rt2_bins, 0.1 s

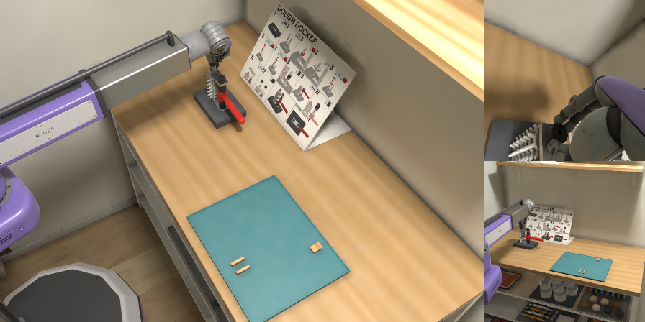R 824 -31 164, 1 -1 -100, 71 70 0, 18, tips 15 31 122, 24 64 123, 7 63 123, -8 29 72, -17 30 63. Base. Camera 27 -942 1172, 45 44 -78, 70 -71 0

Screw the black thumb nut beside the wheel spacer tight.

0 128 128 128 128 128 117 247 128 128 128 128 128 128 128 128 128 128 128 127 128 128 128 128 128 128
